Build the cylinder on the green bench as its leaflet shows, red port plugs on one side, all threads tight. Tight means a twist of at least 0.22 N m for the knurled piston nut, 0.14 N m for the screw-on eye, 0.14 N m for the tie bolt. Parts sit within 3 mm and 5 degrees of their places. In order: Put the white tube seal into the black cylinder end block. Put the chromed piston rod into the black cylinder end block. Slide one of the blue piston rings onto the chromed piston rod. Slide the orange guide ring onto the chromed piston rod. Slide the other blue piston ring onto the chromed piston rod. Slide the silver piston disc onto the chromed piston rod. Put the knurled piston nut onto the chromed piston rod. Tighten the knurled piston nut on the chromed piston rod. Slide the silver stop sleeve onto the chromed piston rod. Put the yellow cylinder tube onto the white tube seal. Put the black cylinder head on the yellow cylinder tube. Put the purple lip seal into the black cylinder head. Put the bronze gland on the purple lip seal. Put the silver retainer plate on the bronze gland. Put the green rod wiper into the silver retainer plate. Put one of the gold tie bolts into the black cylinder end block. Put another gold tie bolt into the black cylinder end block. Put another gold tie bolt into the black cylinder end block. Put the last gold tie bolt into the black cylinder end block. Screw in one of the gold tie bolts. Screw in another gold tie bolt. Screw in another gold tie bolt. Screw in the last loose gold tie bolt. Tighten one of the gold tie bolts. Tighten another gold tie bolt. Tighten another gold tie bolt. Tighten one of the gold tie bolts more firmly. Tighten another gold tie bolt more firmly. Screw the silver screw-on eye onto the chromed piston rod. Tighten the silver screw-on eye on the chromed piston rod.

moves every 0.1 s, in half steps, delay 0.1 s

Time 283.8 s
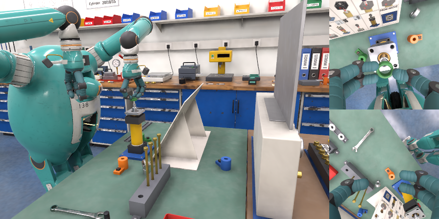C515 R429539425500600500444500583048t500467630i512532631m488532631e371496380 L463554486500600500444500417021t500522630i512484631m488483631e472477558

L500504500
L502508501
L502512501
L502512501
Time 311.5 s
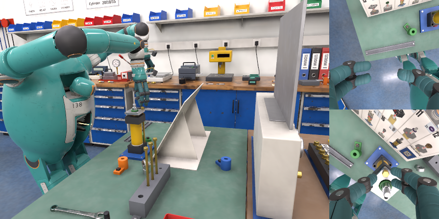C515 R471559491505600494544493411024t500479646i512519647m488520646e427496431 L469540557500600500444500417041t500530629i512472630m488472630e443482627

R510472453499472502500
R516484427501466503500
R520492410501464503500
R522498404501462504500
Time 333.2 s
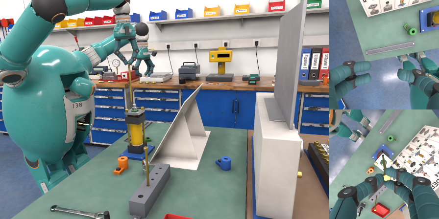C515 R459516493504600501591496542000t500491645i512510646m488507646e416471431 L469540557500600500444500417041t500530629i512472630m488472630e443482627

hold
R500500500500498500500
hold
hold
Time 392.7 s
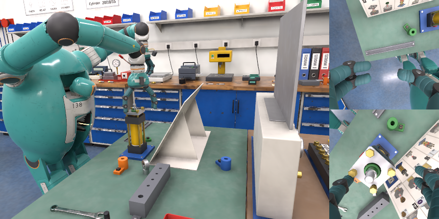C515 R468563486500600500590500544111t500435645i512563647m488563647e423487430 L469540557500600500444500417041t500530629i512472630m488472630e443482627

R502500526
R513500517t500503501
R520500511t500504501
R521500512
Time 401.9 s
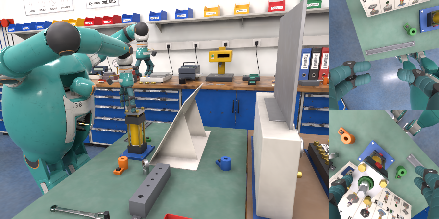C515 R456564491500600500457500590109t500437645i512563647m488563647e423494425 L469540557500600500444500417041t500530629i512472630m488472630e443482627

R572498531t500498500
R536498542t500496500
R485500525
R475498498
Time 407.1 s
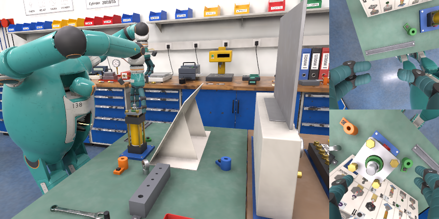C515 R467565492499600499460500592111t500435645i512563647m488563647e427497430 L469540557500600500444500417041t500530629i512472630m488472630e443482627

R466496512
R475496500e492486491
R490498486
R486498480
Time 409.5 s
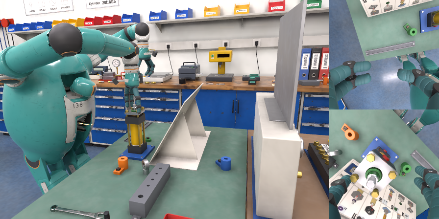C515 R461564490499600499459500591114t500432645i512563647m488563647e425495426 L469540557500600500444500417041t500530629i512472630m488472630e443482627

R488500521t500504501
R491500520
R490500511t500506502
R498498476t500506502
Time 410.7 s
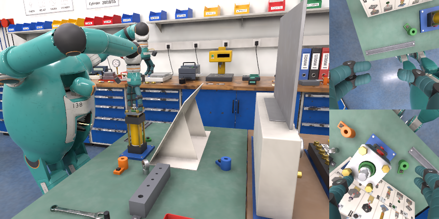C515 R463564494499600499460500592111t500435645i512563647m488563647e426495430 L469540557500600500444500417041t500530629i512472630m488472630e443482627

R481502476
R470502483t500497500
R471500499
R481500513t500503501
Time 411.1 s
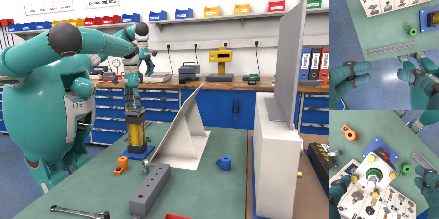C515 R460564490499600499459500591114t500432645i512563647m488563647e424495426 L469540557500600500444500417041t500530629i512472630m488472630e443482627

R488500521
R489500520t500504501
R490500511
R500500477t500506501
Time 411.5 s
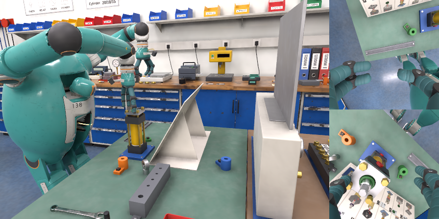C515 R457564493499600499461500592114t500432645i512563647m488563647e425494427 L469540557500600500444500417041t500530629i512472630m488472630e443482627

R515500450
R548500483t500502500e504504506
R573498533t500499500e529506556
R552498539t500498500
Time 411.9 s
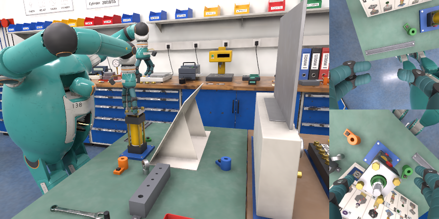C515 R461564488499600500460500592109t500438646i512563647m488563647e424495425 L468540557500600500444500417041t500530629i512472630m488472630e443482627

R518500517
hold
hold
hold
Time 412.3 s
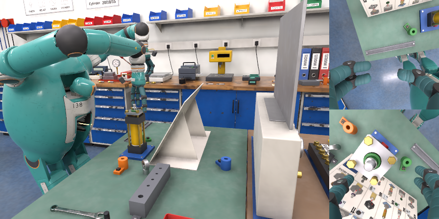C515 R468564493498600499460500592110t500436646i512563647m488563647e427496432 L469540557500600500444500417041t500530629i512472630m488472630e443482627

hold
R501500503
R502500501
hold
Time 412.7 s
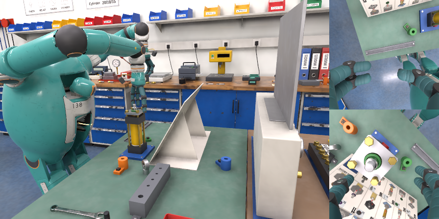C515 R468564493499600499460500592110t500436646i512563647m488563647e427496432 L469540557500600500444500417041t500530629i512472630m488472630e443482627

hold
hold
R481502506
R463504509
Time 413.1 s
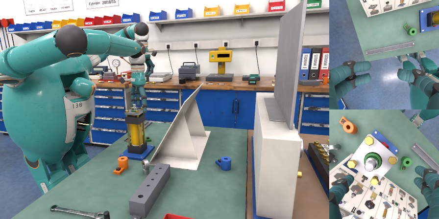C515 R468564493499600499460500592110t500436646i512563647m488563647e428496432 L469540557500600500444500417041t500530629i512472630m488472630e443482627

R472502497
R489500483
R489502477
R480502478
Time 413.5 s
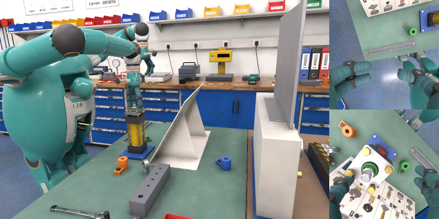C515 R463564492500600499459500591110t500436646i512563647m488563647e426495429 L469540557500600500444500417041t500530629i512472630m488472630e443482627

R474502489
R476500502t500502500
R480500514t500503500
R487500521
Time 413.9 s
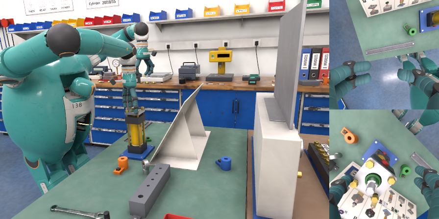C515 R458564490499600499460500592114t500432645i512563647m488563647e424495426 L468540557500600500444500417041t500530629i512472630m488472630e443482627

R488500521t500504501e504490512
R489498513t500506502
R498500480t500507502
R514500454t500507502
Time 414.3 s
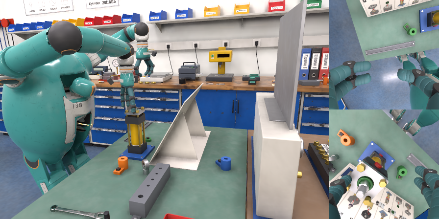C515 R456564492499600499460501592113t500433645i512563647m488563647e425494427 L469540557500600500444500417041t500530629i512472630m488472630e443482627

R545500486
R567498533t500499500
R534498543t500497499
R488500523
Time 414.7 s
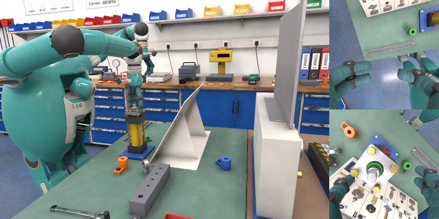C515 R466564492498600499460500592109t500437646i512563647m488563647e426496429 L469540557500600500444500417041t500530629i512472630m488472630e443482627

R476500496
R487498481
R487500477e487492481
R480502478
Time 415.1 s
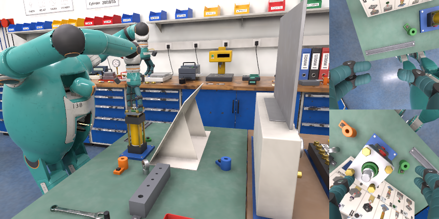C515 R463564492500600500458500591109t500437646i512563647m488563647e426495429 L469540557500600500444500417041t500530629i512472630m488472630e443482627

R473500491
R476500502t500502501
R482500515t500503501
R487500521t500504502
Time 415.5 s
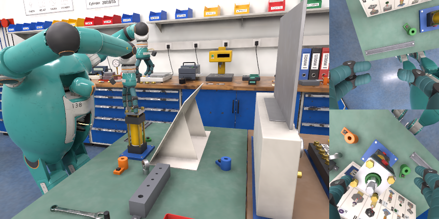C515 R458564490499600499460500592115t500431644i512563647m488563647e424494426 L468540557500600500444500417041t500530629i512472630m488472630e443482627

R488500521t500506502
R489498513t500507502
R499498478
R513500449t500505501
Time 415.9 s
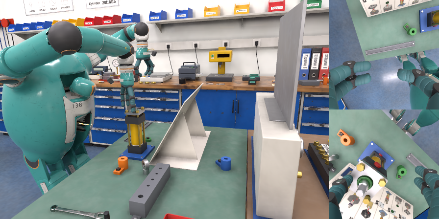C515 R456563493499600499460500592110t500436646i512563647m488563647e425494427 L468540557500600500444500417041t500530629i512472630m488472630e443482627

R546502484t500501500
R569500534t500498499
R533502545e524500548
R485502526t500498499
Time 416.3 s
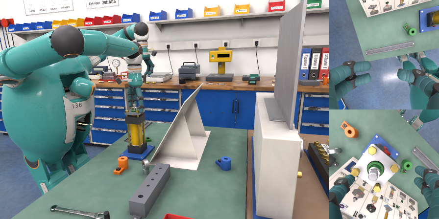C515 R466564492498600500460500592109t500437646i512563647m488563647e426496429 L469540557500600500444500417041t500530629i512472630m488472630e443482627

R477500499
R490500480
R489502475
R481502476t500497500
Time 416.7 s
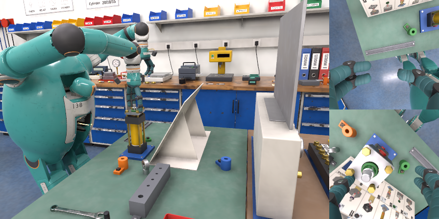C515 R464564492500600500459500591109t500437646i512563647m488563647e426495429 L469540557500600500444500417041t500530629i512472630m488472630e443482627

R470502488t500499500
R472500501
R480500514t500503501
R488500521
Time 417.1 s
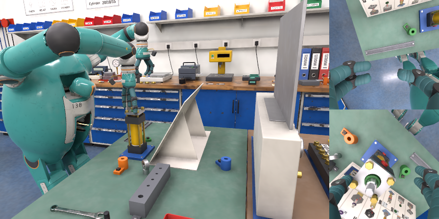C515 R458564490499600499460500592113t500433645i512563647m488563647e424495425 L468540557500600500444500417041t500530629i512472630m488472630e443482627

R490500522t500504501
R492498512
R500500477t500506501
R508502446t500505501e478500459
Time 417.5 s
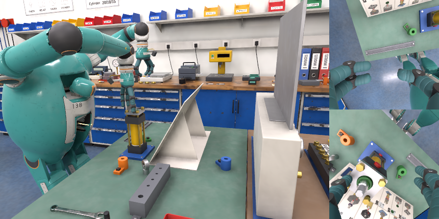C515 R456564493499600499460501592112t500434645i512563647m488563647e425494427 L469540557500600500444500417041t500530629i512472630m488472630e443482627

R507504454e481498468
Rt500499500
Rt500498500
hold
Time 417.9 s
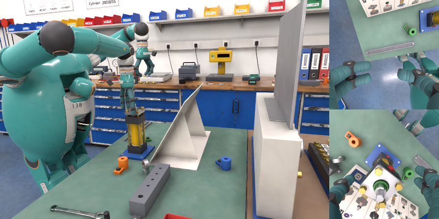C515 R457564485499600500460500592109t500437646i512563647m488563647e422494421 L469540557500600500444500417041t500530629i512472630m488472630e443482627

R500496500
R501478498
R502458501
R505454504
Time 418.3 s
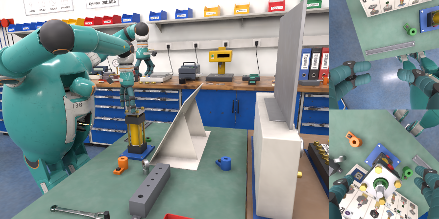C515 R457561485499600499460500592110t500436646i512563647m488563647e422493421 L469540557500600500444500417041t500530629i512472630m488472630e443482627

R511460510
R528478522500498500500
R542496531501496498500
R542510531501496498500
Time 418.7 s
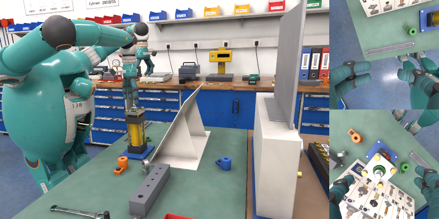C515 R462554489499600499459500591110t500436646i512563647m488563647e422490425 L468540557500600500444500417041t500530629i512472630m488472630e443482627

R532518524
R515526511
R504532501e505510504
R500536500
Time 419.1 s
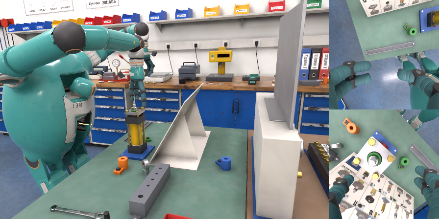C515 R467558493499600500458500591110t500436646i512563647m488563647e427493431 L469540557500600500444500417041t500530629i512472630m488472630e443482627

R502532501
R500518500
R500506500
R500500500
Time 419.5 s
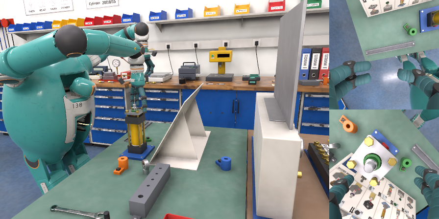C515 R467564493500600500458500591110t500436646i512563647m488563647e427496431 L469540557500600500444500417041t500530629i512472630m488472630e443482627

hold
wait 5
R480498504
R464498507
R473500497
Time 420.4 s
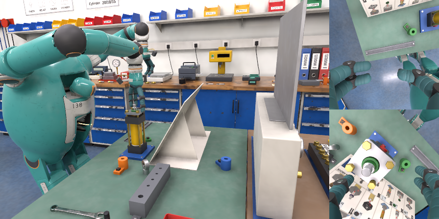C515 R465564494500600500458500591110t500436646i512563647m488563647e427495431 L469540557500600500444500417041t500530629i512472630m488472630e443482627

R490502486
R488502479
R480502478
R471504486t500499499
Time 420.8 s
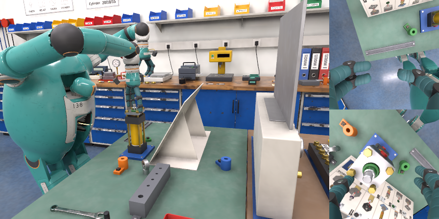C515 R463564492501600500456500590112t500434646i512563647m488563647e426495428 L469540557500600500444500417041t500530629i512472630m488472630e443482627

R471502499
R478500514
R487498521t500505501 L501500503
R488498521t500506502e504490514
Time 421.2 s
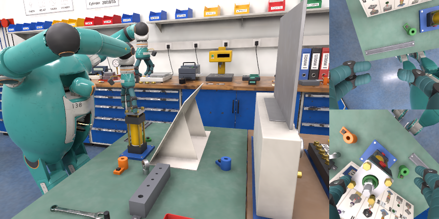C515 R457564491500600499458500591115t500431644i512563647m488563647e424495425 L468540557500600500444500417041t500530629i512472630m488472630e443482627

R489498513t500507502
R500500477t500506502
R514502448t500505501
R546502484
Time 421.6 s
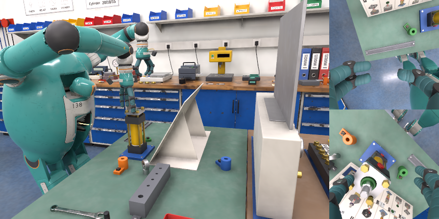C515 R456564489500600499458501591109t500437646i512563647m488563647e424493425 L469540557500600500444500417041t500530629i512472630m488472630e443482627

R568498536t500499500
R533498547t500497499
R487498527
R480498497
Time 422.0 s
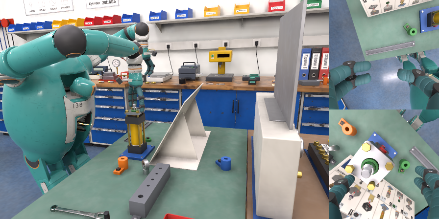C515 R464564494499600499458500591109t500437646i512563647m488563647e427496430 L469540557500600500444500417041t500530629i512472630m488472630e443482627

R493500478t500499500e491492484
R492502474
R481504476t500496500
R471504486t500497500
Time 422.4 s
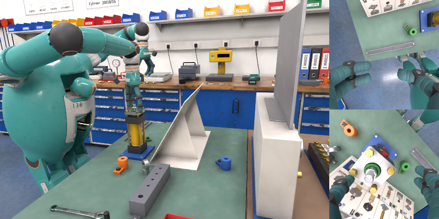C515 R463563491500600500457500590111t500435645i512563647m488563647e425494428 L469540557500600500444500417041t500530629i512472630m488472630e443482627

R471500499
R478500514
R487500521t500504501
R488500521
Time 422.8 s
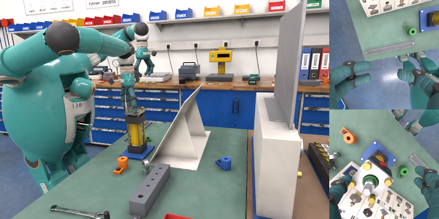C515 R457564491500600499458500591115t500431645i512563647m488563647e424494425 L468540557500600500444500417041t500530629i512472630m488472630e443482627

R492498512t500506501
R500498477t500505501
R505500442t500502500
R505502453t500499500
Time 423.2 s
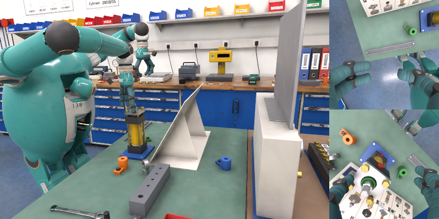C515 R456563489500600500458500591110t500436646i512563647m488563647e424494425 L469540557500600500444500417041t500530629i512472630m488472630e443482627

R502500482
hold
hold
R502480501
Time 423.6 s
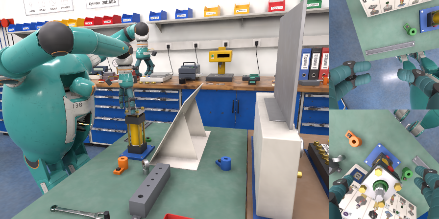C515 R456563485500600500458500591111t500435646i512563647m488563647e421494420 L469540557500600500444500417041t500530629i512472630m488472630e443482627

R503460499500498500500e493474502
R501456498500494500500
R499466502500490500500
R501480504500478500500
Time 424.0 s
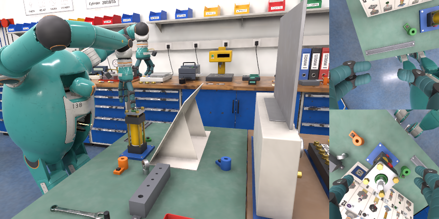C515 R457556485500600500455500589111t500435646i512563647m488563647e420490421 L469540557500600500444500417041t500530629i512472630m488472630e443482627

R501492504500462500500
R498498506500448500500
R497498508500438500500e503506503
R497498508500434500500e504504506
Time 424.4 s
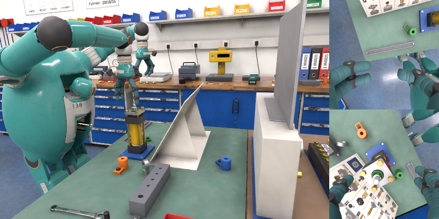C515 R457554486500600500429500571111t500435646i512563647m488563647e421491421 L469540557500600500444500417041t500530629i512472630m488472630e443482627

R497498508500432500500e505508504
R497502508500432500500e508514503
R500500506500434500500e505512504
R498502506500434500500
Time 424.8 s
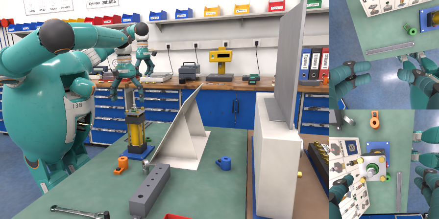C515 R456554488500600500403500526111t500435646i512563647m488563647e422493422 L469540557500600500444500417041t500530629i512472630m488472630e443482627

R497500508500432500500
R497504508500432500500
R500504506500438500500e505508504
R501508504500454500500
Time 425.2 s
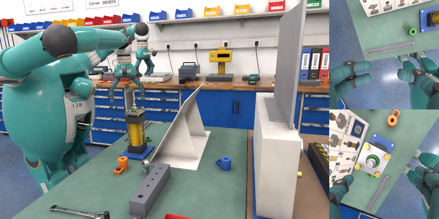C515 R456554489500600500403500475111t500435646i512563647m488563647e423496422 L469540557500600500444500417041t500530629i512472630m488472630e443482627

R501514504500470500500
R499524502500484500500
R498534499
R498536499
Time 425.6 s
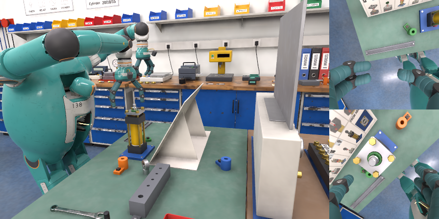C515 R456558490500600500410500456111t500435646i512563647m488563647e424498423 L469540557500600500444500417041t500530629i512472630m488472630e443482627

R500532500
R500518500
R500506500
hold
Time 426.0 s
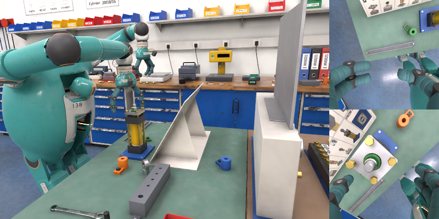C515 R456564490500600500410500457111t500435646i512563647m488563647e424502422 L469540557500600500444500417041t500530629i512472630m488472630e443482627

hold
R496498480
R493498464
R503500473
R516500491
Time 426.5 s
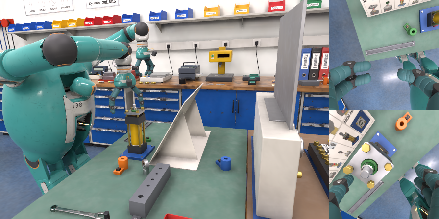C515 R455564486500600500410500457111t500435646i512563647m488563647e422502419 L469540557500600500444500417041t500530629i512472630m488472630e443482627

R523502489
R523502482e497494497
R513502475
R498500474t500503500
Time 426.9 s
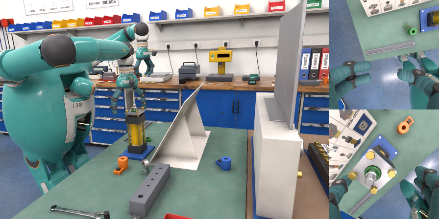C515 R458564484500600500410500456114t500433645i512563647m488563647e422502419 L469540557500600500444500417041t500530629i512472630m488472630e443482627

R486500480t500505501
R479500487t500507501
R478500490t500509502
R484498492t500510502
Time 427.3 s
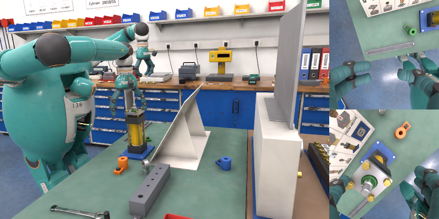C515 R457564479500600500410500457117t500429644i512563647m488563647e420502415 L469540557500600500444500417041t500530629i512472630m488472630e443482627

R521498501t500508502
R552500514t500506501
R517500548t500503501
R464498568t500497500
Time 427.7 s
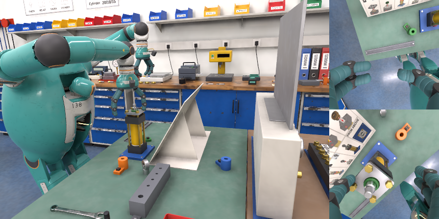C515 R461564480500600500410500457107t500439646i512563647m488563647e421503417 L468540557500600500444500417041t500530629i512472630m488472630e443482627

R455498533t500496500
R475498487
R501500477e489494483
R519502487
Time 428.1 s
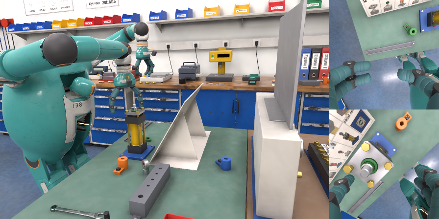C515 R455563486500600500410500457110t500436646i512563647m488563647e422502419 L468540557500600500444500417041t500530629i512472630m488472630e443482627

R524502491t500499499
R523502482
R513502473t500498499
R499502472
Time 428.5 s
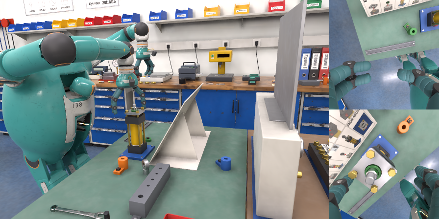C515 R458564485500600500410500456112t500434645i512563647m488563647e422502419 L469540557500600500444500417041t500530629i512472630m488472630e443482627

R486500480t500503501
R479498487t500506502
R479500488t500508502
R485500489t500511503
